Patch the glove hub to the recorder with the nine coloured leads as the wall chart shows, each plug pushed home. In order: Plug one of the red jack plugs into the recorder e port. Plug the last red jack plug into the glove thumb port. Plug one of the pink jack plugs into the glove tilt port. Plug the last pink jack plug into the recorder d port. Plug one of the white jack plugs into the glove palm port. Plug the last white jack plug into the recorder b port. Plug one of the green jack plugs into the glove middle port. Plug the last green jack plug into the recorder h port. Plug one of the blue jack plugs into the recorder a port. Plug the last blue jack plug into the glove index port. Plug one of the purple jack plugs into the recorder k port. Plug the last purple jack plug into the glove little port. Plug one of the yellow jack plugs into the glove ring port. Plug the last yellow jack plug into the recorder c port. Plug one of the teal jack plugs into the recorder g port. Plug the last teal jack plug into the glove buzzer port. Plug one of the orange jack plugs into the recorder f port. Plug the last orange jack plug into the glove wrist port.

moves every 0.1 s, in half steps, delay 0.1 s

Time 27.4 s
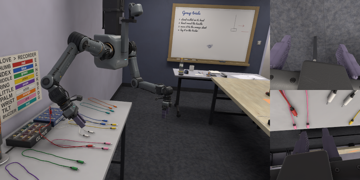C517 R435633509562578509487499599032e418522552 L571674653500600500459500409094e510622720

R546556450504502463500
R534550463503502467500e449670534
R518540478501502479500e475624532
R500528487499504491500e487564521
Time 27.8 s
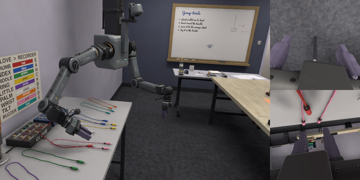C517 R444644499580559511487500599033e403557555 L571674653500600500459500409094e510622720

R503514492499502496500e495524509
hold
hold
hold
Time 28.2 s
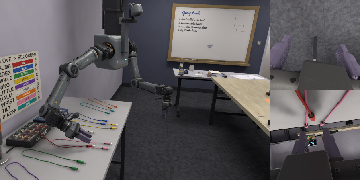C517 R444646498582557510488500599033e401565558 L571674653500600500459500409094e510622720

R500508500500500500493
R500518500
R500526500
R500530500
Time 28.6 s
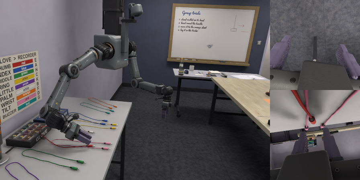C517 R444649498582557510488500599033e401567559 L571674653500600500459500409094e510622720

R500524500
R498514499
R498506499
hold
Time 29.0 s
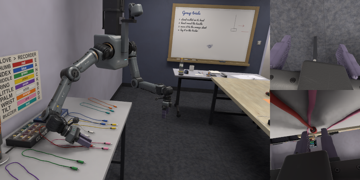C517 R444653498582557510488500599026e402572560 L571674653500600500459500409094e510622720

hold
R500500500499500502474
hold
hold
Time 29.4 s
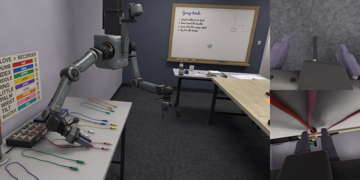C517 R444654498581557510488500599026e402572560 L571674653500600500459500409094e510622720

hold
hold
hold
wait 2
R498488499499500502500
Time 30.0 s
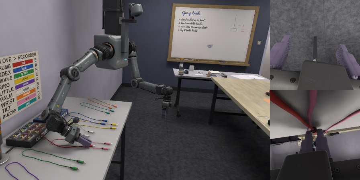C517 R444653498581557510488500599010e402572560 L571674653500600500459500409094e510622720

R494470500499500508500
R477448499497500520500
R458432499496500530500
R441428501496498537500
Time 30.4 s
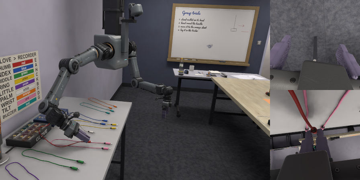C517 R441645498575566508488501599010e402558556 L571674653500600500459500409094e510622720

R431432504496498539500
R422440506496498537500
R414446505498498537500
R408450505497498539500e546436501
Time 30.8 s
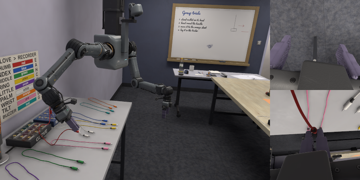C517 R424631499553585506488501599010e415532550 L571674653500600500459500409094e510622720

R406454504496500539500
R401460505496500539500
R399466506496498539500
R397472506496498539500
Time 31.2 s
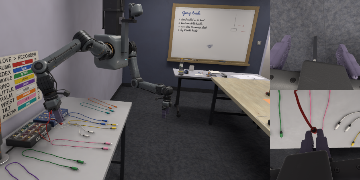C517 R406622500529596504487500599010e425520551 L571674653500600500459500409094e510622720

R395476505496500539500
R393480504496500539500
R393486504496498539500
R392494506494498538500
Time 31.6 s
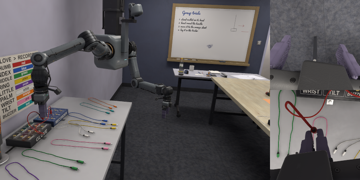C517 R382617501501600500487500599010e432519550 L571674653500600500459500409094e510622720

R392504506494500538500
R395520505495500540500e511534491
R401536505495500540500
R417554504494500538500
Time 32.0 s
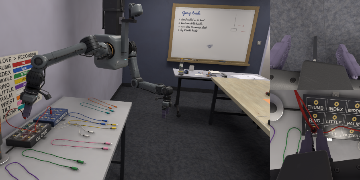C517 R359618502472596496486500599010e435526548 L571674653500600500459500409094e510622720

R433568505494500538500
R456570504496500532500
R477564501497498522500
R492548499496498511500
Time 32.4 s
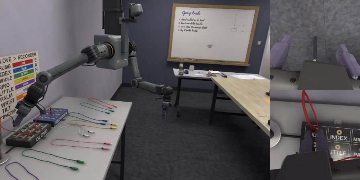C517 R343632503446584493486499599010e437538547 L571674653500600500459500409094e510622720

R498532499
hold
hold
R502502501
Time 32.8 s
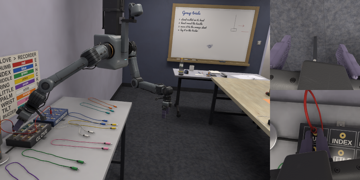C517 R342638503443582491485500599010e437542546 L571674653500600500459500409094e510622720

hold
hold
hold
R500504500
R501510498
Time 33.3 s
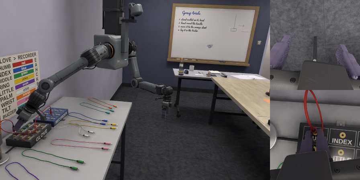C517 R342638503443582491485500599010e437542546 L571674653500600500459500409094e510622720

R501512498
R500510500
R502510501
R500510500
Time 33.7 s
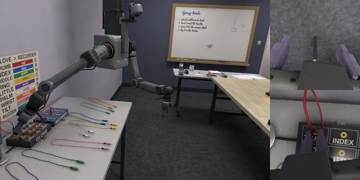C517 R342641503443582491485500599010e436543546 L571674653500600500459500409094e510622720

R500512500
R502514501
R505518504503500499500
R507520504503500497500
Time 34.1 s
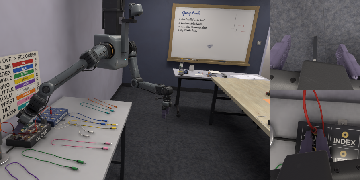C517 R342643503443581491485500599010e435545546 L570674653500600500459500409094e510622720

R511522506502500494500
R512524508503500492500
R512524508
R510516508
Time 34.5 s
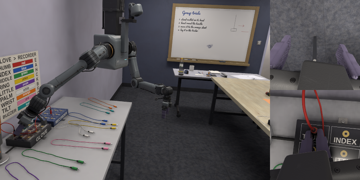C517 R343644503443582492485499599010e435546546 L570674653500600500459500409094e510622720

hold
hold
R507512504501500496500
R503506503501500498512
hold
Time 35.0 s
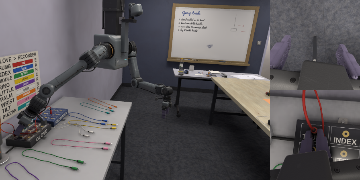C517 R343644503443582492485499599010e435546546 L570674653500600500459500409094e510622720

hold
hold
hold
hold
R502500501
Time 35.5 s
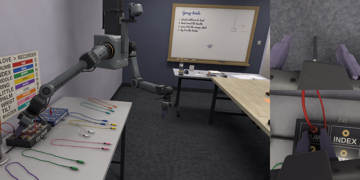C517 R343645503443582492485499599022e435546546 L571674653500600500459500409094e510622720

R502486501
R504466499499500502500e513478498 Le501500498
R513442498
R526426498501502498500
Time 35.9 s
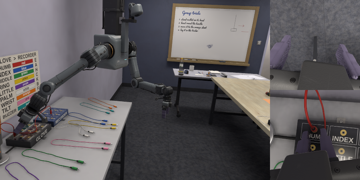C517 R344640503443582492485499599022e436543546 L571674653500600500459500409094e510622720

R543422497502502488500
R558426498503504480503
R572438499505506472500
R583450496506506464504
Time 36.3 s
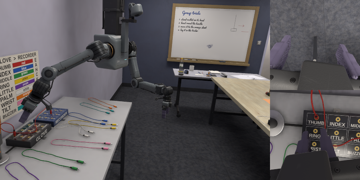C517 R353625503450586493486500599022e445532547 L571674653500600500459500409094e510622720

R592462495504506461500
R599474495504506461500e485442514
R605486495506506464500e481452513
R606496493504506463504e477462511
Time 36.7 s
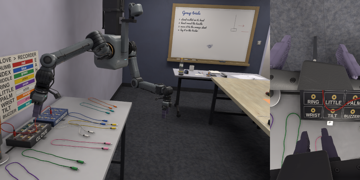C517 R376615502478598498491500600026e444519550 L571674653500600500459500409094e510622720

R606502491503506461500e472470509
R606508491503506461500e468480506
R606516491502504463500e465486505
R606520491502504463500e463494503
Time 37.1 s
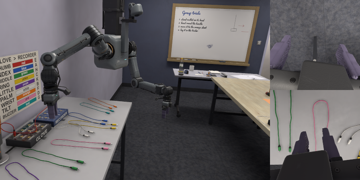C517 R399616500506600501496500600030e439512552 L571674653500600500459500409094e510622720

R604522490502506463500
R600526491500506462500
R598530490500506462500
R598532490500506462500
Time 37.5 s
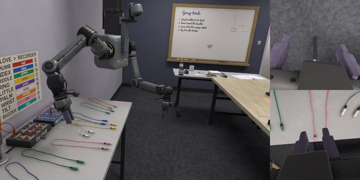C517 R422622498534594501500499600030e431513552 L571674653500600500459500409094e510622720

R596534490498506461500
R594536489498506461500
R592540490497506463500
R589544492497506463500
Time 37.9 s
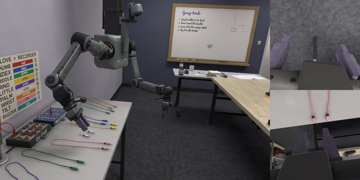C517 R443629495559581498504499600030e422521551 L571674653500600500459500409094e510622720

R585550492497506463500
R577554492497506463500
R561552493497506465500
R544546494496506469500
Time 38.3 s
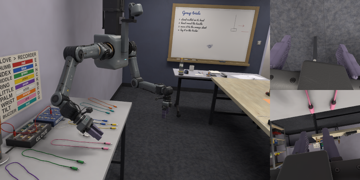C517 R460639494577564495507499600030e411540551 L571674653500600500459500409094e510622720

R525536496496504480500
R511526499499502491500
R503512499
hold
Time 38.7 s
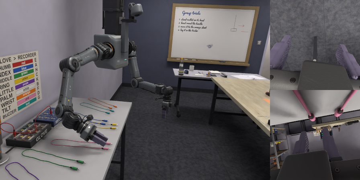C517 R466647493586550492510500600030e403557555 L571674653500600500459500409094e510622720

hold
hold
R502508501500500500495
R502518501
R500526500
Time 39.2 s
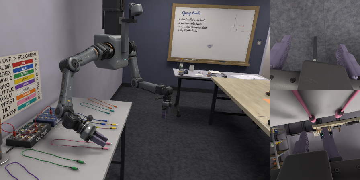C517 R466647493586550492510500600030e403558555 L571674653500600500459500409094e510622720

R497528501
R499522502
R501514498
hold
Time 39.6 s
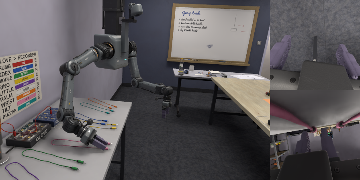C517 R466653493586550492510500600025e403564557 L571674653500600500459500409094e510622720

R500502500
hold
R500500500500500500474
R500500500
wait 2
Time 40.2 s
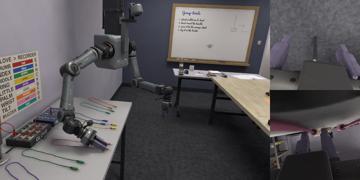C517 R467654493586550492510500600025e403565557 L571674653500600500459500409094e510622720

hold
hold
hold
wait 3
R497486501499500504500
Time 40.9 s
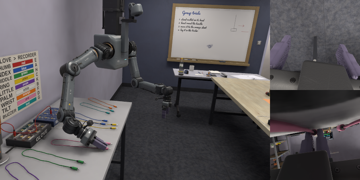C517 R467654493586550492510500600010e403565557 L571674653500600500459500409094e510622720

R491468501499500508500
R476448503502500520500
R460434508504498531500
R445430513505498535500e574360474
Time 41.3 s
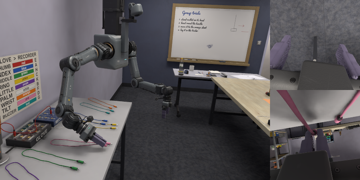C517 R464648494582557491511500599010e405552553 L571674653500600500459500409094e510622720

R433434518504500537500
R420438520504500537500
R411444519504500537500
R407450520504500537500
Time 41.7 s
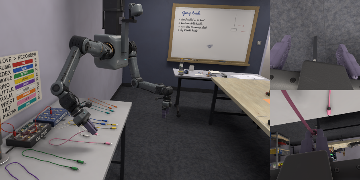C517 R449633497563578493510501599010e422523550 L571674653500600500459500409094e510622720

R405456521506500540500
R399462523506500540500e546452515
R397464525506500540500
R395470524504500539500
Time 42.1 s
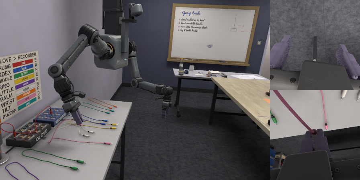C517 R428623502538593496511500599010e434510553 L571674653500600500459500409094e510622720

R393474523506500540500
R393480523506500538500
R392486525504500537500
R390494527504500539500e529516495
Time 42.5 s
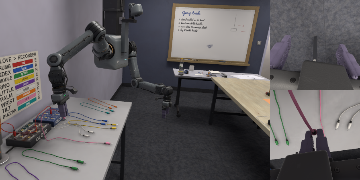C517 R405617507510600499511500599010e443507555 L571674653500600500459500409094e510622720

R392504525504500539500
R395518524504502539500
R399534523506502540500
R413554520506500540500
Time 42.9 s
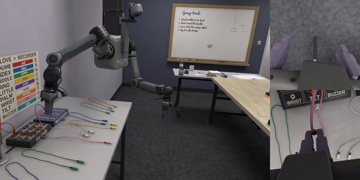C517 R384617512484599501511500599010e449513552 L571674653500600500459500409094e510622720

R430568515504500537500
R454570512503500530500
R475566506501500522500e505554491
R489548501500500513500e497532495
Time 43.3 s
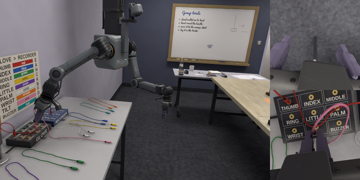C517 R366631516455589506512500599010e452529549 L571674653500600500459500409094e510622720

R498530499
R500514500
hold
hold
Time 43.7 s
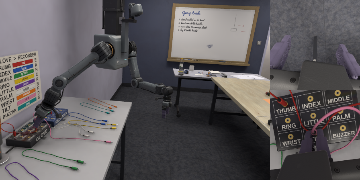C517 R364638516450586506512500599010e451534548 L571674653500600500459500409094e510622720

R507500498
R509502499
R507508498
R502514501
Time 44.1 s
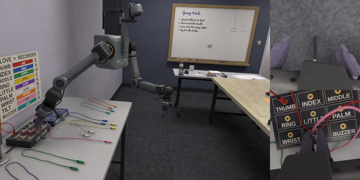C517 R365639516450587506512500599010e452534548 L571674653500600500459500409094e510622720

R499512502
R496508501
R478504501
R461502504
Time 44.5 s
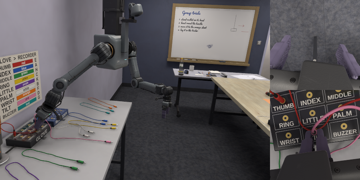C517 R365641516450587506512500599010e451535548 L571674653500600500459500409094e510622720

R449500506
R454500506
R494496500
R533494496
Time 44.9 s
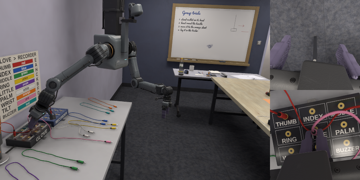C517 R355641517450587506512500599010e444537547 L570674653500600500459500409094e510622720

R549496493
R542498495
R522498499
hold
